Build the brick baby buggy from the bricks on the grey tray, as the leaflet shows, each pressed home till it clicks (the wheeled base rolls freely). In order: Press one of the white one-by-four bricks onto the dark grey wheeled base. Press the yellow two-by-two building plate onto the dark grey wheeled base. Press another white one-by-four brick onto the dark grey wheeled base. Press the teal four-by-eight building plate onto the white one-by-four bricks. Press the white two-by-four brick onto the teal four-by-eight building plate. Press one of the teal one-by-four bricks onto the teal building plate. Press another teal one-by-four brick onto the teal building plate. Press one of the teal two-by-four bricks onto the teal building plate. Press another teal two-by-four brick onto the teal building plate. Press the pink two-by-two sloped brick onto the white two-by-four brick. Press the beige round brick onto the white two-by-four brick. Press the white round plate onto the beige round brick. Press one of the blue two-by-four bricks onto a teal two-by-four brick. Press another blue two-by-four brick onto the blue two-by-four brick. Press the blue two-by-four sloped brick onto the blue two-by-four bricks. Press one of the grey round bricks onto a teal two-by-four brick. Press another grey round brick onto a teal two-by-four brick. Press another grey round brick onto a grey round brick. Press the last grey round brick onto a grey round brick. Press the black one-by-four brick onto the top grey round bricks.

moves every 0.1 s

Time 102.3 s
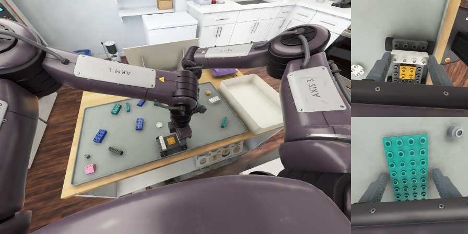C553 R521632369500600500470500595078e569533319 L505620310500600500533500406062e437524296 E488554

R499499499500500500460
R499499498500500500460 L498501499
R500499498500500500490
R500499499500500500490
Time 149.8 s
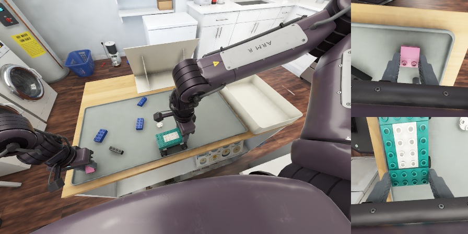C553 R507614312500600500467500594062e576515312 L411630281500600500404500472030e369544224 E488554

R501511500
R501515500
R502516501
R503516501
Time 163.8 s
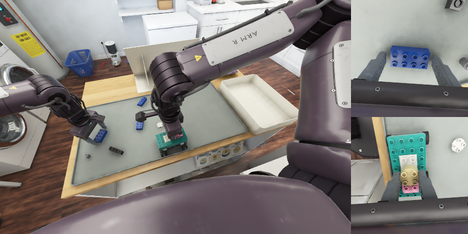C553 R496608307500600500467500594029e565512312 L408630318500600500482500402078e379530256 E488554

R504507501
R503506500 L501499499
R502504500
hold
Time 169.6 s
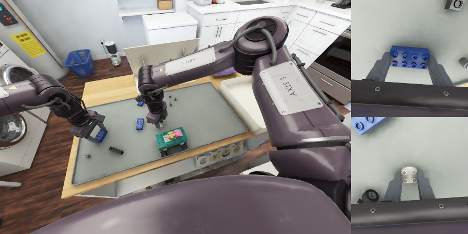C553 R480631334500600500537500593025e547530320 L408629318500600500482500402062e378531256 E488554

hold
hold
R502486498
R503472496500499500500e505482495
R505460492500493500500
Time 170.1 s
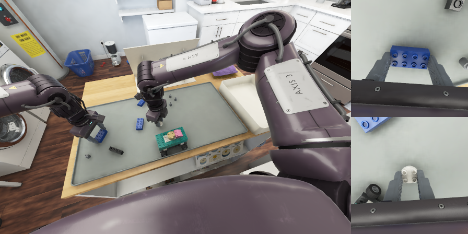C553 R480625333500600500537500593024e548526319 L408629318500600500482500402062e378530256 E488554

R509453486500487500500
R515455477500485500500
R521461470500485500500
R524468466499484500500e525474485
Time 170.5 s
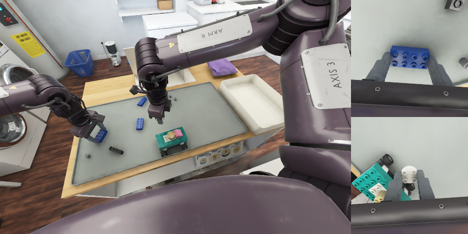C553 R486606324499600501516499599024e558514314 L408629318500600500482500402062e378531256 E488554

R526476464499484499500e523472481
R523487465499484499500e520482486
R519498471499484500500
R511507483500484500500
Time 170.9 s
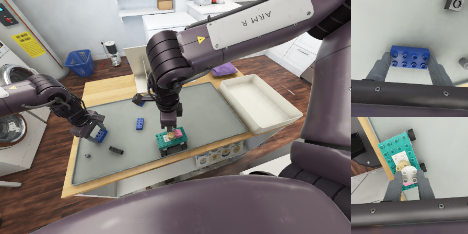C553 R495599310500600500491500600024e567506309 L408629318500600500482500402062e378531257 E488554

R505511493500485500500
R502510497499485500500
R501506498500486500500
R501503499500491500500
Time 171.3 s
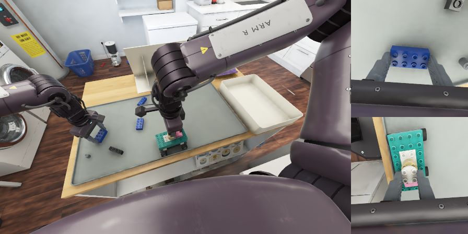C553 R496604308500600500469500595024e567507309 L408629318500600500482500402062e378531256 E488554

hold
hold
hold
R500502499
R499504499
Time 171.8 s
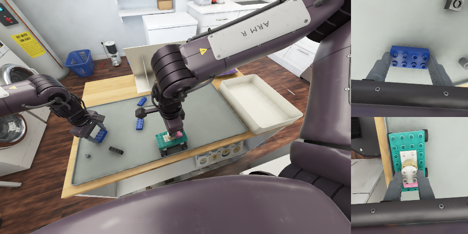C553 R496604308500600500466500594024e566508309 L408629318500600500482500402062e378531256 E488554

R500505499
R501505499
hold
R501501499
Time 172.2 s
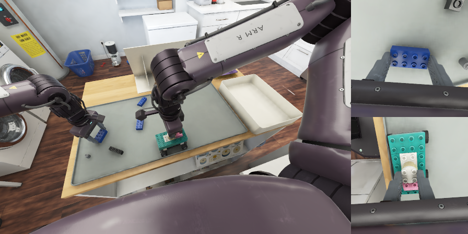C553 R496606308500600500466500594024e566509310 L408629318500600500482500402062e378531256 E488554

hold
hold
R502504499
R502507499
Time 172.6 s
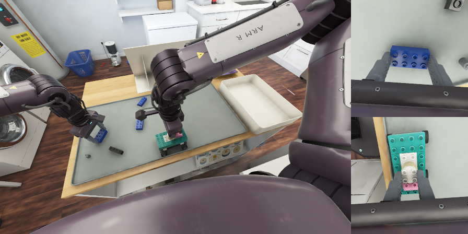C553 R496606308500600500466500594024e566509310 L408629318500600500482500402062e378531257 E488554

R502509499
R501509499e495501502
Re496502502
hold
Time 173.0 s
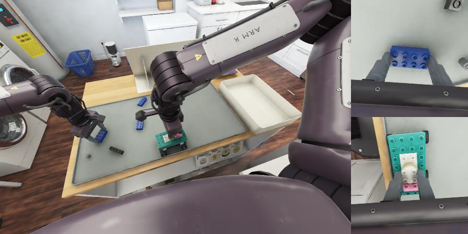C553 R496607308500600500466500594024e565509311 L408630318500600500482500402062e378531257 E488554

R503506500
R503503500
R502502499
hold
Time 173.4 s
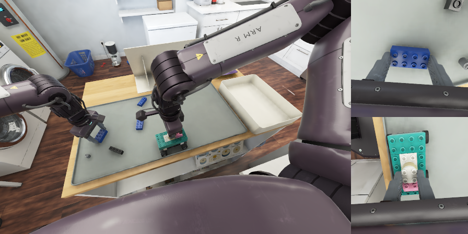C553 R496607308500600500466500594024e565509310 L408629318500600500482500402062e378531257 E488554

hold
R501502499
R501502499500500500514
R501502499500500500511
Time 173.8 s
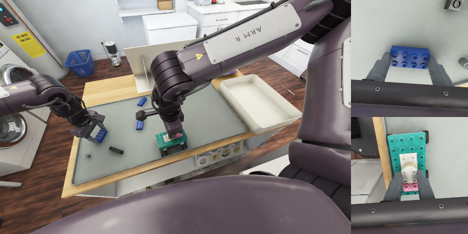C553 R496607308500600500466500594024e565508310 L408630318500600500482500402062e378531257 E488554

hold
hold
hold
hold
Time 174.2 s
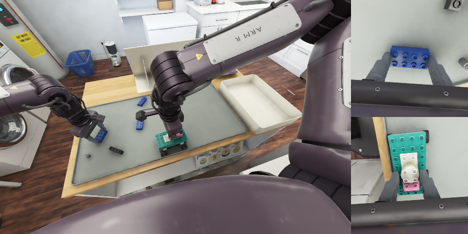C553 R496607308500600500466500594035e565509311 L408630318500600500482500402062e378531257 E488554

R501500500 L501499500
R501489500 L505490499
R503478502500500500540 L511479498
R510480514501500500540 L524472494500497501500
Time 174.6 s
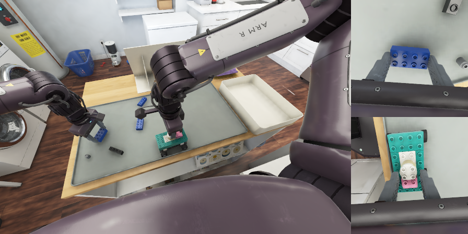C553 R497603308500600500466501594035e567507308 L410625317500600500482500402062e379529255 E488554

R517488528501500501540 L538471491500493500500
R520498536500500501540e515501497 L548477491500492500500
R521507538500500500540e509504500 L551483492500492500500
R519513537500500499527e506507503 L551487492499492500500
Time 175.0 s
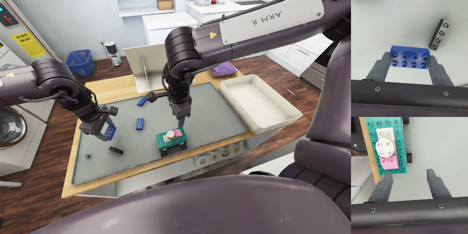C553 R504602323500600500466500594065e573507307 L429615314500600501493501400062e382524261 E488554

R517515533 L551489491499491499500e522484523
R513516523 L551488490500491499500e527478522
R508517513 L551487489500492500500e528482523
R504511505 L552488489500492500500e529490525
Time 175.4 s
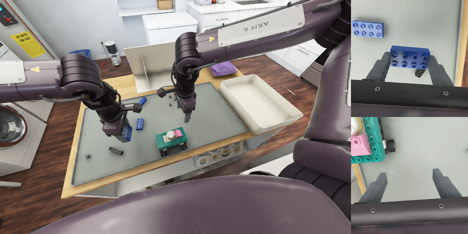C553 R510609334500600500466501594078e574511309 L451610310500600500506500400062e394516270 E488554

L551489490500491500500e529492524
L550488490500491499500e532493523
L549488491500492499500e533494521
L543492492500492499500e531497518
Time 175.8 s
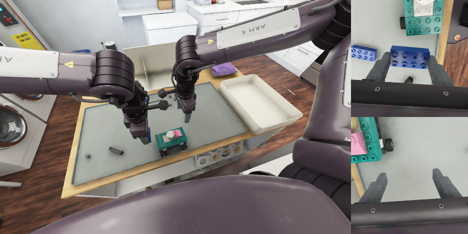C553 R510610334500600500466500594078e574511309 L473605306500600500519500402062e408513280 E488554

L535497494500491500500e528495513
L523503495500491500500e521495508
L512507496500492499500e512498505
L504507497500495499500e504501503
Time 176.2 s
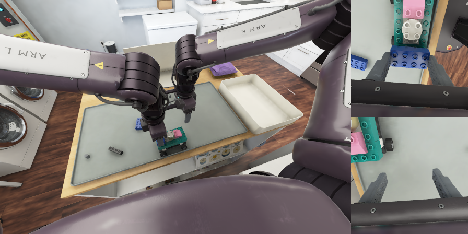C553 R509610334500600500466500594078e574511309 L484606304500600500532500405062e417511284 E488554

L500505498
L499503499
hold
hold
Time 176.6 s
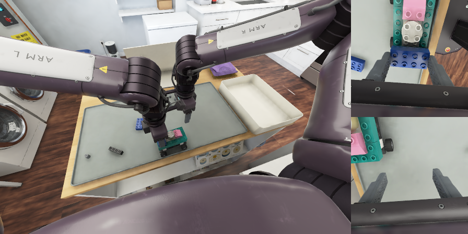C553 R510610334500600500466500594078e574511309 L485607303500600500534500406062e418511284 E488554

hold
hold
R499500499 L498499498
R498500498 L497500498
R498499498
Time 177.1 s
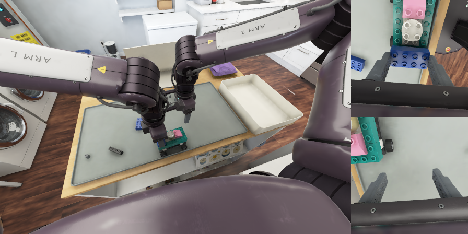C553 R509610334500600500466500594078e574511309 L484608303500600500533500406062e417511284 E488554

hold
hold
L500501498
L500503498
L499505498
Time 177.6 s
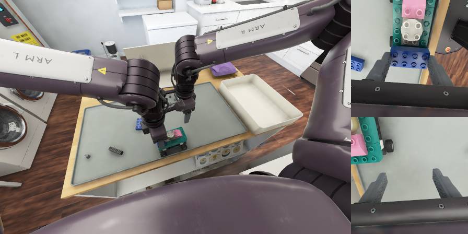C553 R509610334500600500466500594078e574511309 L484608303500600500534500406062e417512285 E488554

L499506499
hold
hold
hold
